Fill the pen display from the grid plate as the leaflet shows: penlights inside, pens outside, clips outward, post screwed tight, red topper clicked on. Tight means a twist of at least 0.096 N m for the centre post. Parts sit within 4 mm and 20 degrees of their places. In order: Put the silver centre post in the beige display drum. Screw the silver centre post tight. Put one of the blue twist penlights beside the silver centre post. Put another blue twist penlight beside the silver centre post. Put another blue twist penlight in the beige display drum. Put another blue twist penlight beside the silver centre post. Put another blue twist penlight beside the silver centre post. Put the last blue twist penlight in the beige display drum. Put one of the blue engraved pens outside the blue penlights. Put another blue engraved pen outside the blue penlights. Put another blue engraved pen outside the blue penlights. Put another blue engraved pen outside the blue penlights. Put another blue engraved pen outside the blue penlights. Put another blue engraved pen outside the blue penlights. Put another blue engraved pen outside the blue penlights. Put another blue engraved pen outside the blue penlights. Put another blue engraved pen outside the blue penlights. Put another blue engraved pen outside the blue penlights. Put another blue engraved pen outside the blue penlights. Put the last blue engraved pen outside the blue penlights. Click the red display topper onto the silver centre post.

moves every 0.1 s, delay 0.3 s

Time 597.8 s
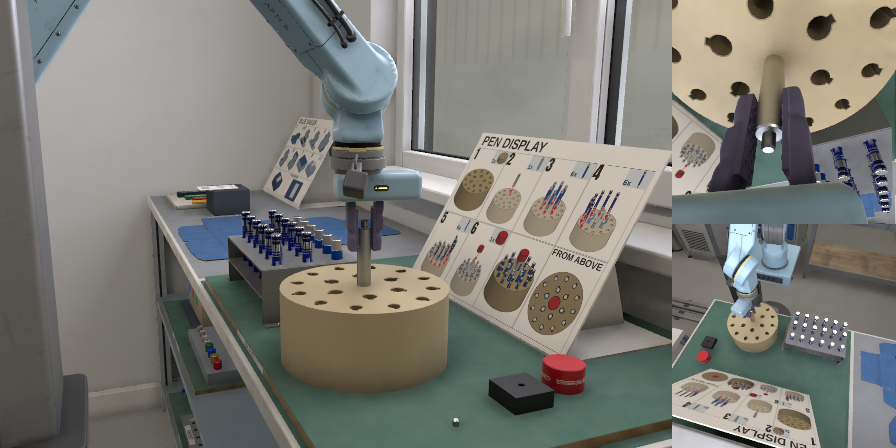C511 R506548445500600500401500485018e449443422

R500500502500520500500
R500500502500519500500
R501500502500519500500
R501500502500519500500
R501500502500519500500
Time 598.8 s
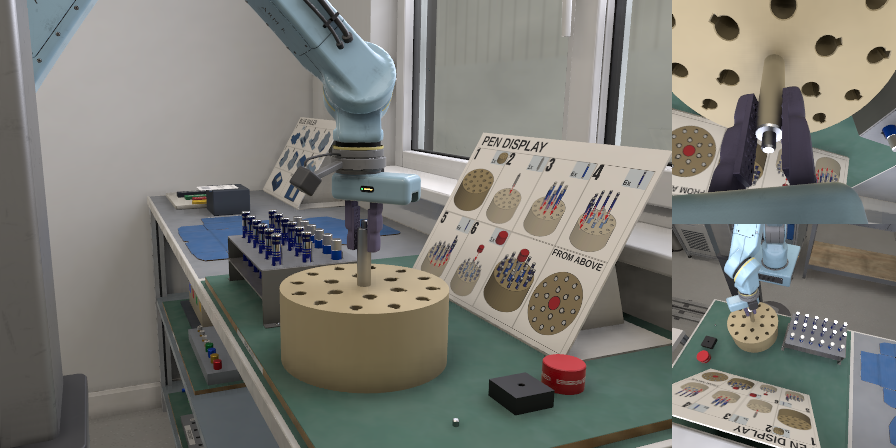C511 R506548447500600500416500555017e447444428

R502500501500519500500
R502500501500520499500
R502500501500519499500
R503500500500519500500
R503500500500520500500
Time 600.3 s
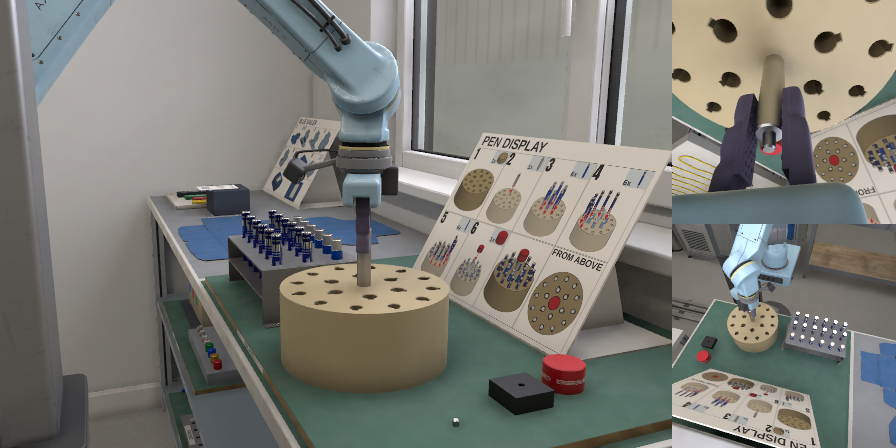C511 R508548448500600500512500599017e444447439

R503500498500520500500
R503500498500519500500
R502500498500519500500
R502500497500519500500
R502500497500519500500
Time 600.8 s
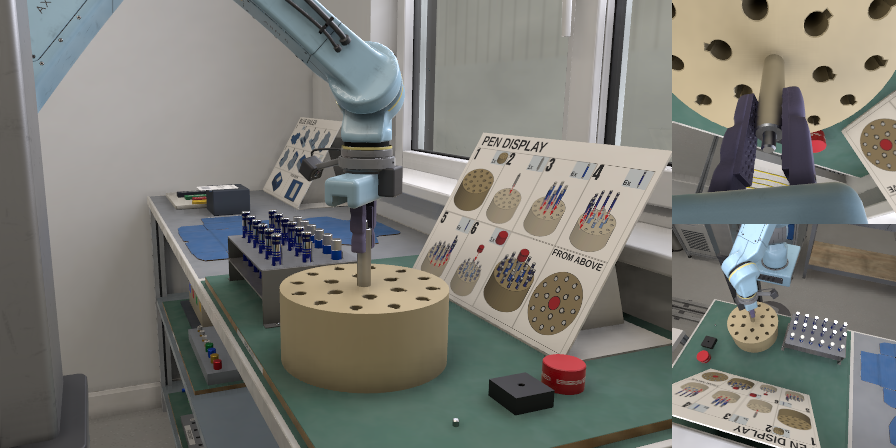C511 R509548448500600500547500588017e443449444

R502500497500519500500
R502500497500520500500
R502500497500520500500
R502500497500519500500
R502500497499519500500
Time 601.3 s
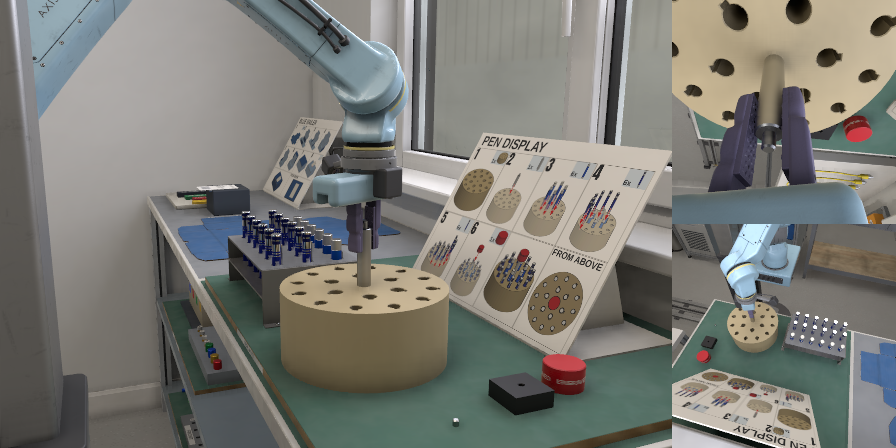C511 R509548448500600501576500565017e442451448

R501500496499519500500
R501500496500520500500
R501500496500520500500
R501500496500520500500
R500500496500519500500
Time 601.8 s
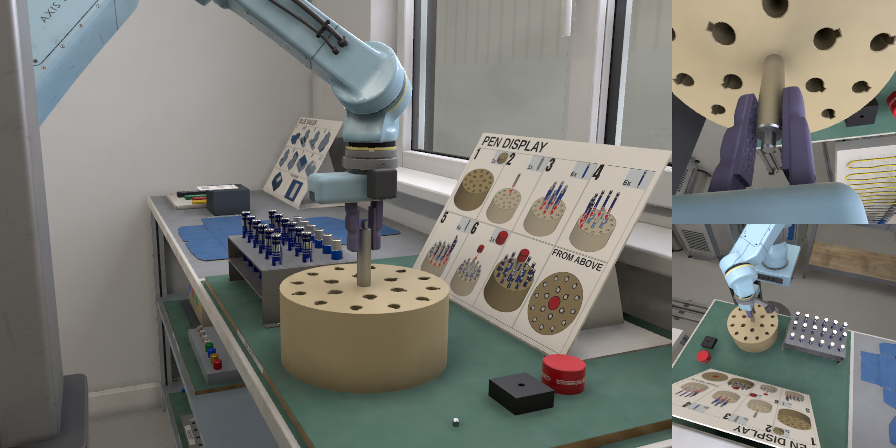C511 R510548447500600500594500534017e441454452

R500500496500519500500
R500500496500519500500
R500500497499513500500
hold
hold
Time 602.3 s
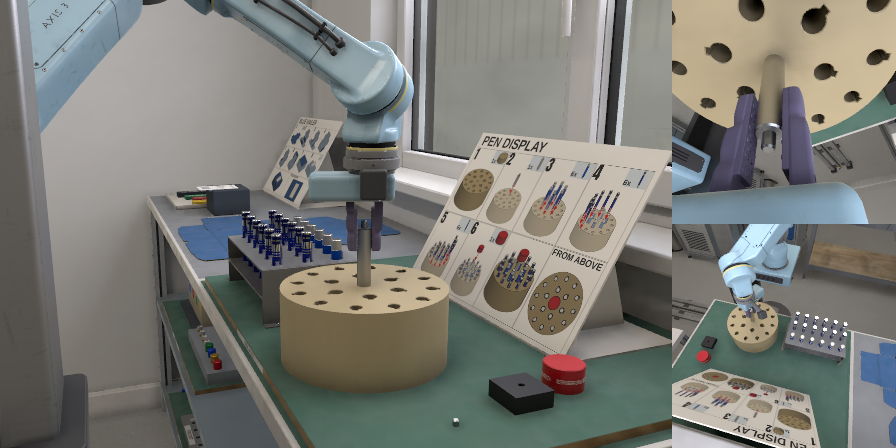C511 R510548446500600501600500497017e440457456

R500500498500500500508
hold
hold
hold
hold
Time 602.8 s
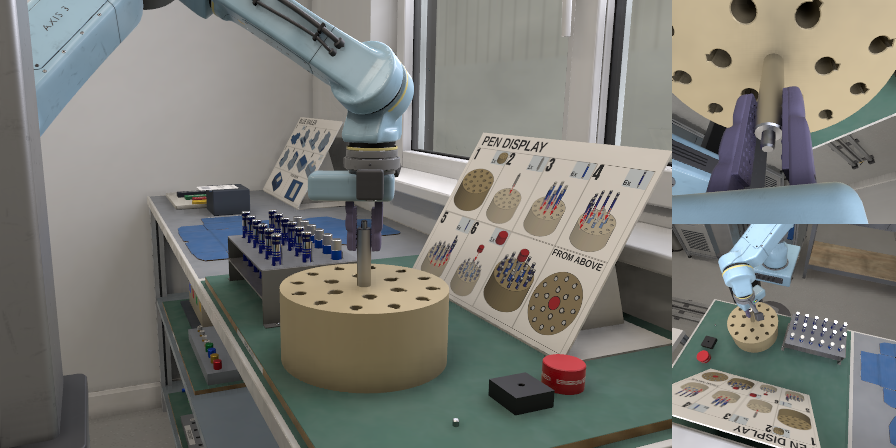C511 R510548446500600500599500489022e439458458

R501500500
R503500500500499500500
R502500500500493500500
R501500501500486500500
R500500502500476500500
R500500503500467500500
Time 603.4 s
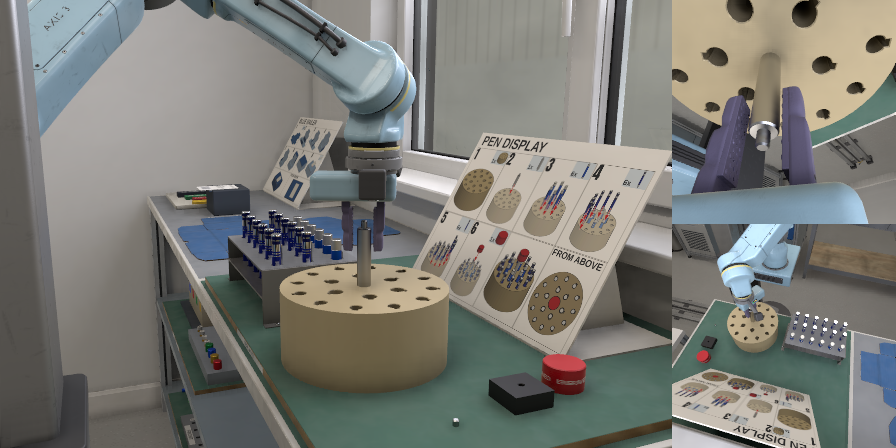C511 R511548446500600500600500491026e440458458

R499499504500463500500
R499500504500463500500
R498500503500463500500
R497500502500463500500
R497500502500463500500
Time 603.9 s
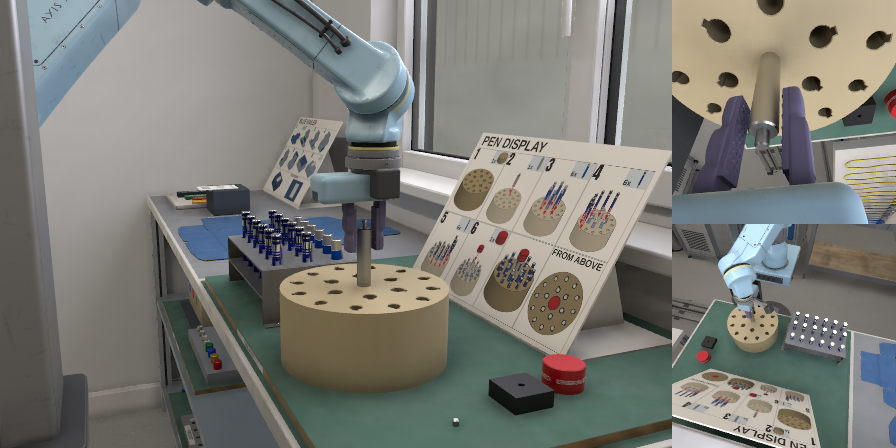C511 R511548447500600500590500544026e441454452

R497500503500463500500
R496500502500463500500
R496499501500463500500
R496500501500463500500
R496500500500462500500
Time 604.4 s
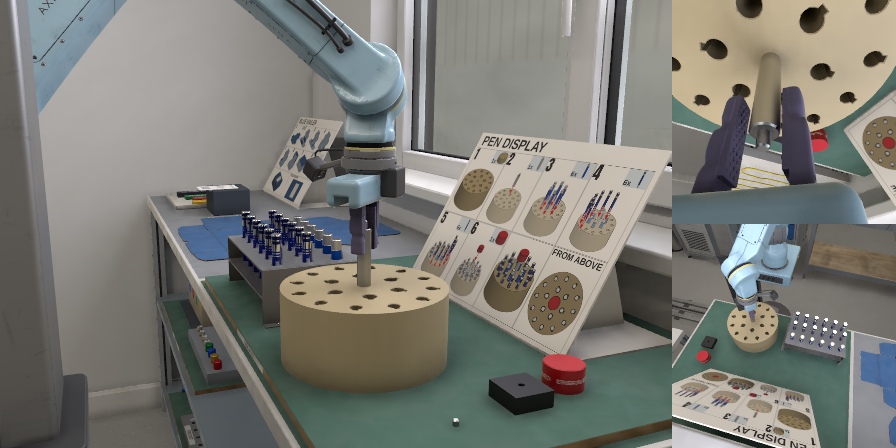C511 R509548449500600500540500592026e443450444

R496500499500463499500
R497499499500463499500
R497500499500462500500
R497501498500463500500
R497500497500463500500
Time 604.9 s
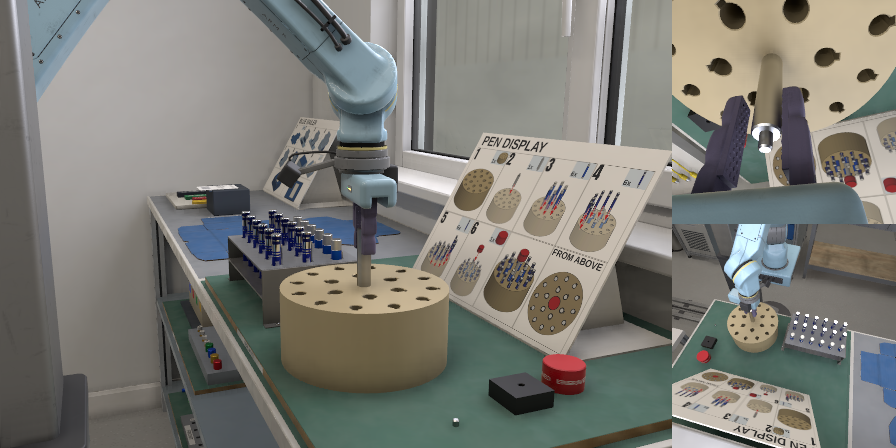C511 R507548449500600500470500595026e444446436

R497499497500463500500
R498500497500463500500
R498500497500463500500
R498500496500463500500
R499500496500464500500
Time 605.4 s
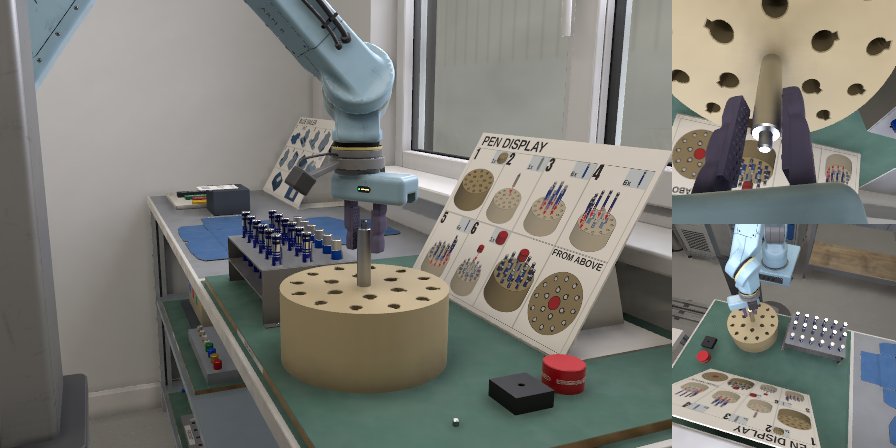C511 R505548447500600500415500553026e446444429

R500500496500469500500
R500500497500478500500
R501500499500487500500
R502500500
R502500500
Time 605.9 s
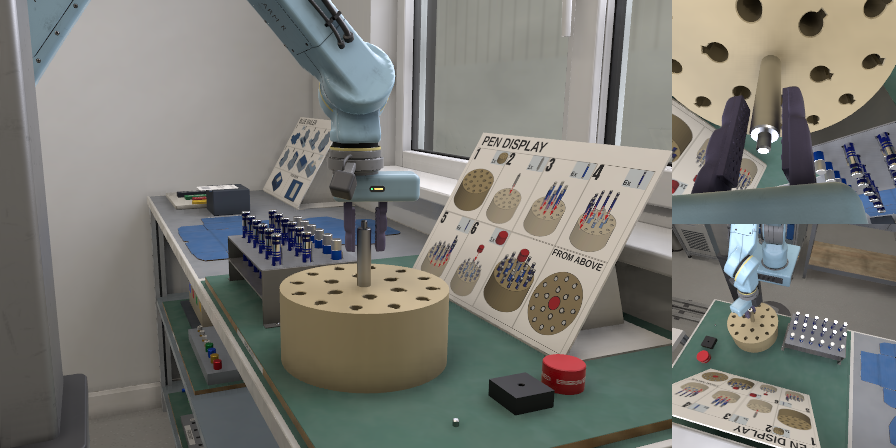C511 R505548445500600500400500492026e449443422

R501500500
R501500500500500500500
hold
hold
R500500500500500500489
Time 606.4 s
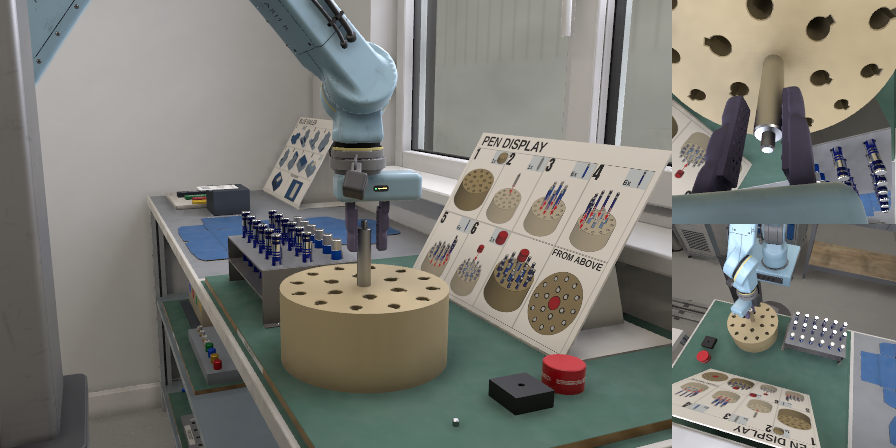C511 R505548445500600500401500484026e449443421

hold
hold
hold
hold
R500500501500507500500
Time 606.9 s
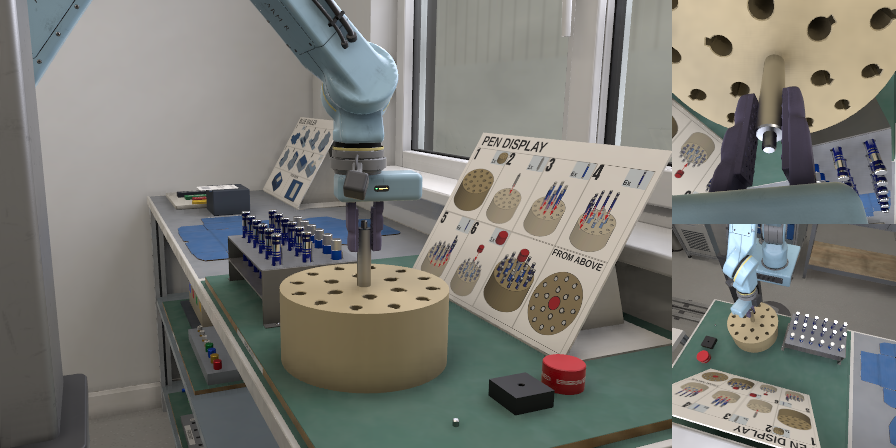C511 R506548445500600500401500484017e449443421

R499500502500515500500
R499500502500519500500
R500500502500520500500
R500500502500520500500
R500500502500519500500
R500500502500519500500
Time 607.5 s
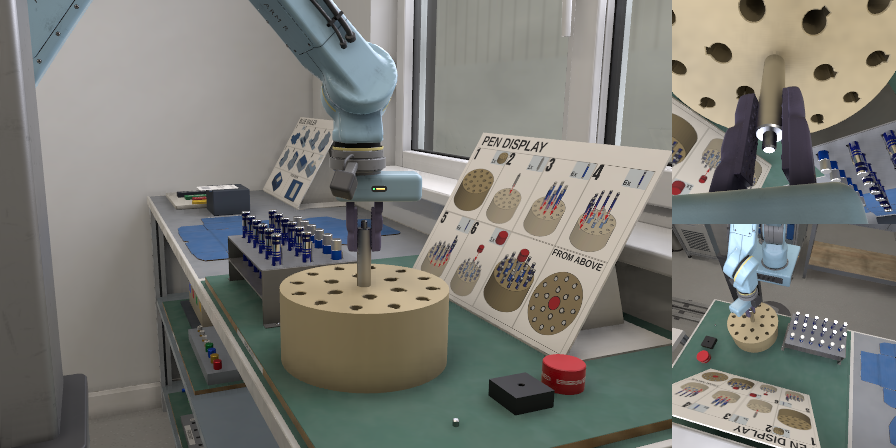C511 R506548446500600500400500502017e449443423

R500500502500520500500
R500500502500519500500
R500500502500519500500
R500500502500519500500
R501500502500519500500
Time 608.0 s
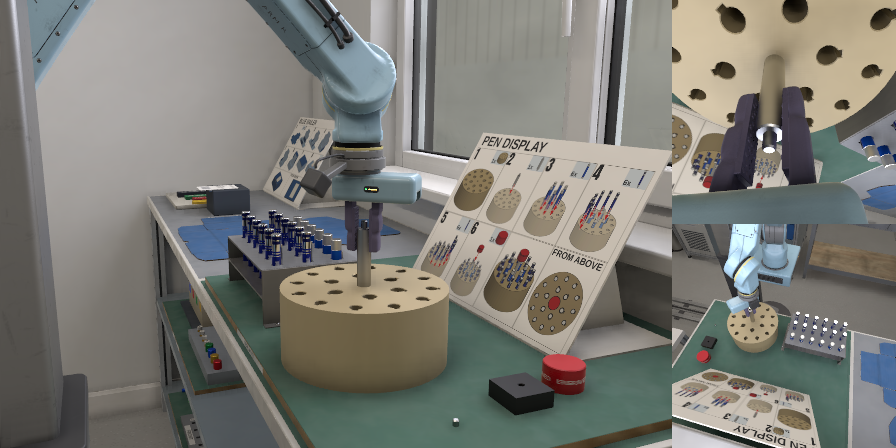C511 R506548447500600500408500538017e447443426

R501500502500520500500
R501500502500519500500
R501500502500519500500
R501500502500519500500
R501500501500519500500
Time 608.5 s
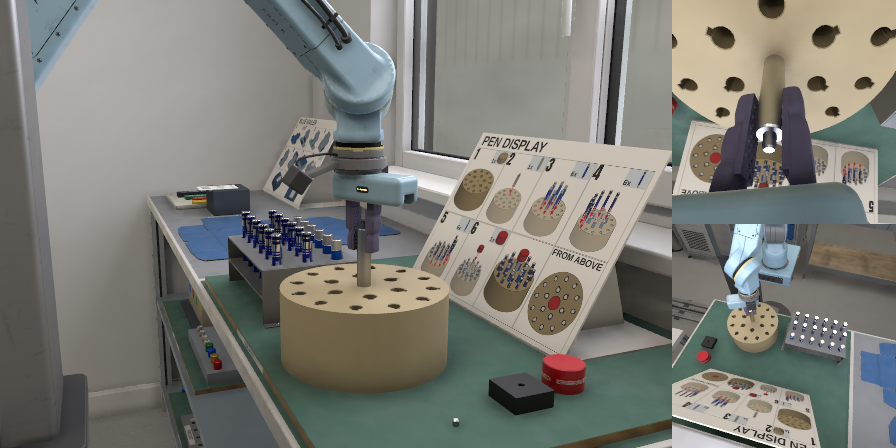C511 R506548447500600500428500569017e446444430

R501500501500520500500
R502500501500520500500
R502500501500519500500
R499500500500495500500
hold
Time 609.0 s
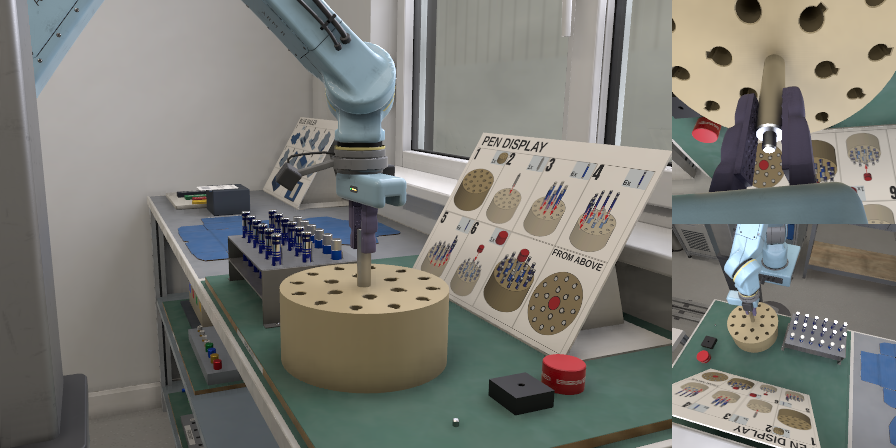C511 R506548448500600500458500591017e445445434

hold
R500500500
hold
hold
hold
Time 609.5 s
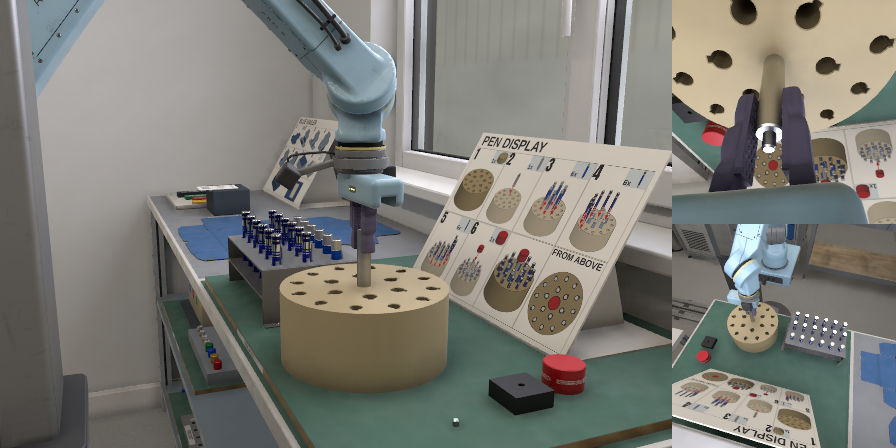C511 R507548448500600500461500592017e445445434

hold
hold
hold
hold
hold
hold
hold
hold
hold
hold
hold
hold
hold
hold
hold
hold
hold
hold
R500500500500500500500
hold
R500500500500501500500
hold
R500500500500501500500
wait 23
R500500500500501500500
hold
R500500500500501500500
hold
hold
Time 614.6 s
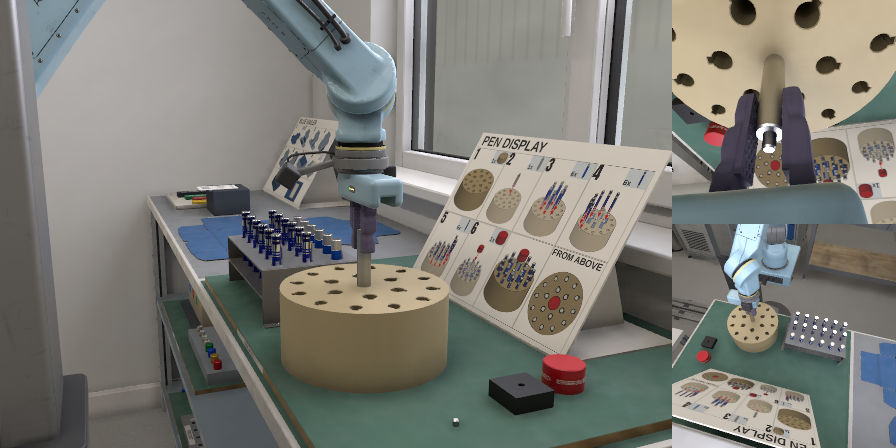C511 R507548448500600500463500593017e445445434

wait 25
R500500500500500500494
hold
hold
hold
hold
hold
R500500500500501500500
hold
R500500500500501500500
R500500500500502500500
hold
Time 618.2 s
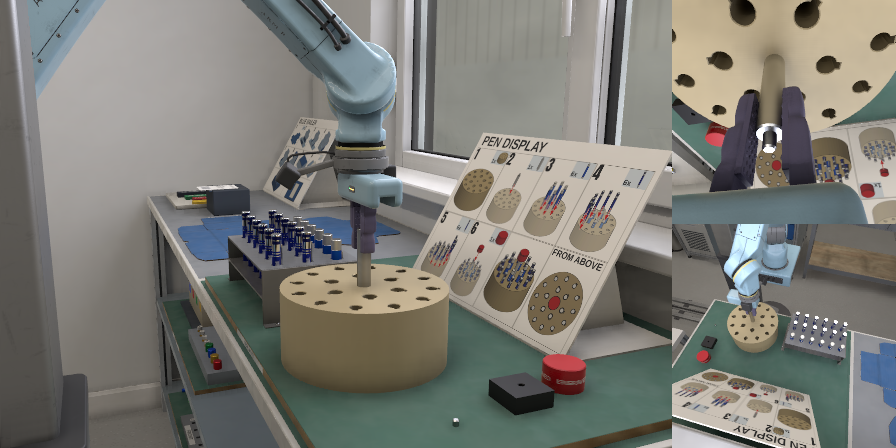C511 R507548448500600500464500593017e445445434

R500500500500502500500
hold
hold
R500500500500501500500
hold
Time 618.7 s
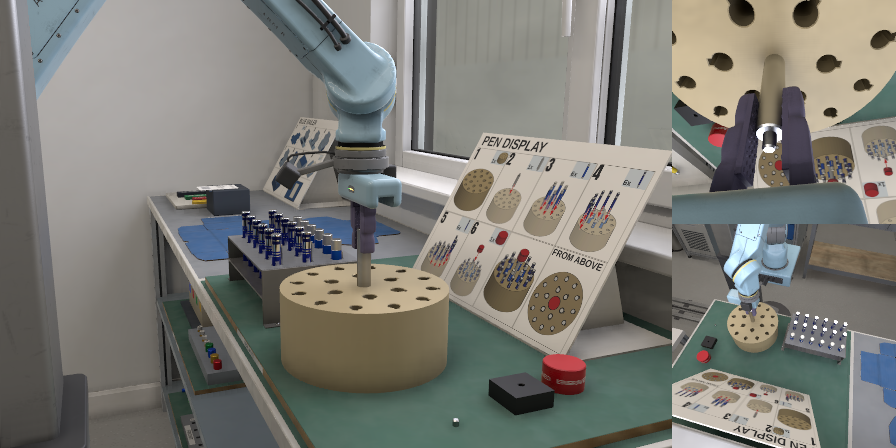C511 R507548448500600500466500594017e445445435

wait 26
R500500500500501500500
hold
R500500500500501500500
R500500500500502500500
hold
hold
hold
hold
hold
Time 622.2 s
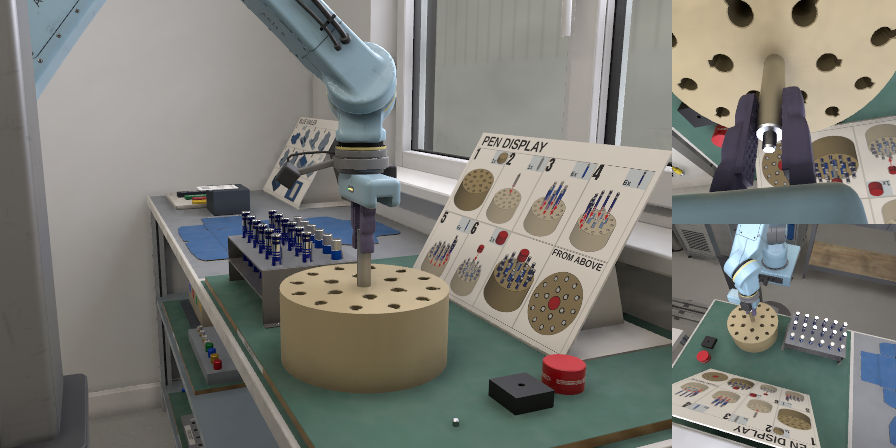C511 R507548448500600500468500595017e445446435

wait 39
R500500500500501500500
hold
R500500500500502500500
hold
R500500500500502500500
hold
hold
R500500500500502500500
hold
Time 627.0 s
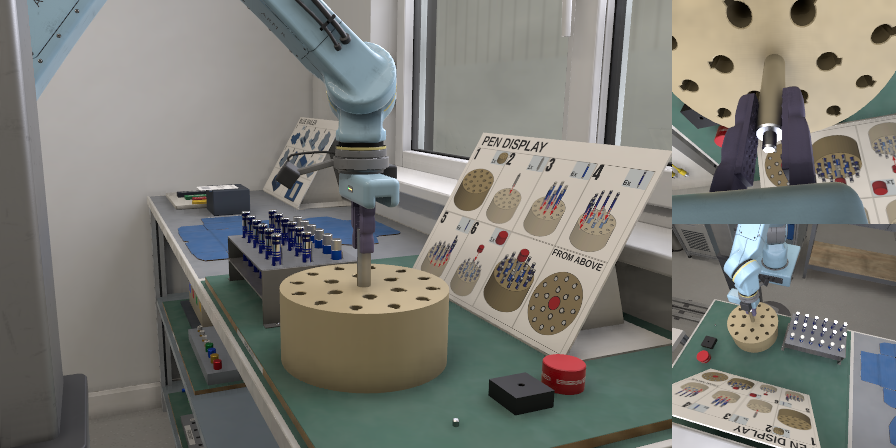C511 R507548448500600500471500596017e444446435

hold
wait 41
R500500500500502500500
hold
R500500500500503500500
R500500500500503500500
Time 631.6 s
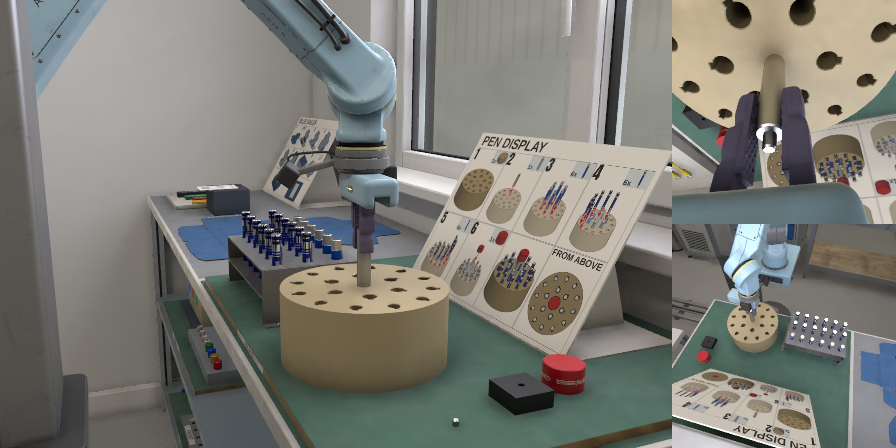C511 R507548448500600500472500596017e444446435

R500500500500503500500
R500500500500503500500
R500500500500503500500
R500500500500503500500
R500500500500503500500
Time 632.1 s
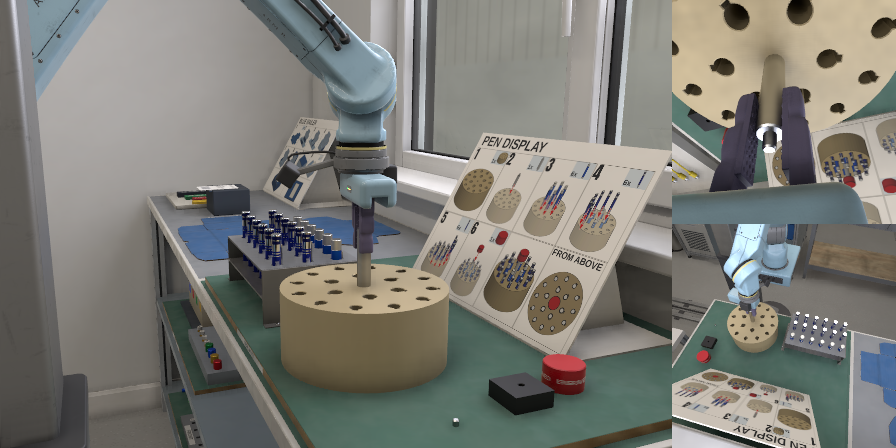C511 R507548448500600500477500597017e444446436

R500500500500503500500
hold
R500500500500502500500
R500500500500502500500
hold
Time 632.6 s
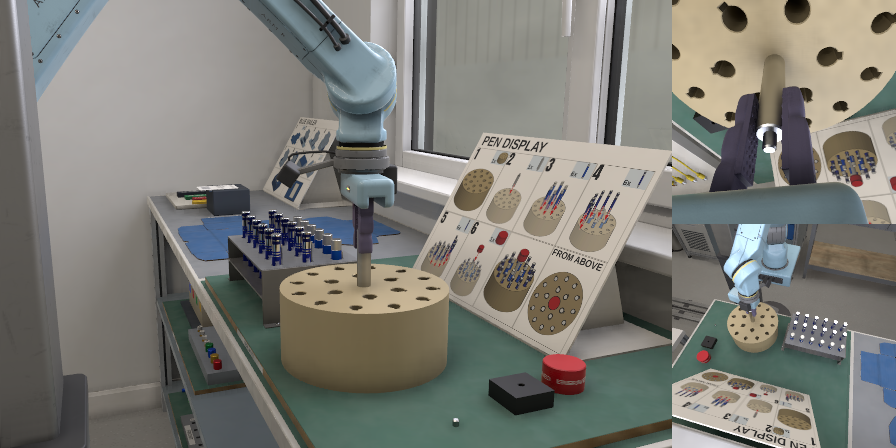C511 R507548448500600500481500598017e444446436

hold
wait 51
R500500500500501500514
R500500500500501500509
hold
hold
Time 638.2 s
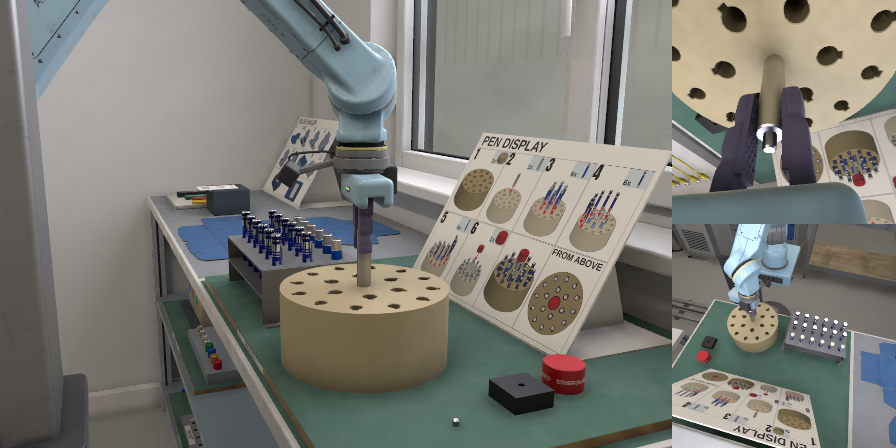C511 R507548448500600500482500598017e444446436

R500496501
R500491503
R499481503
R499471502
R498466505500499500500
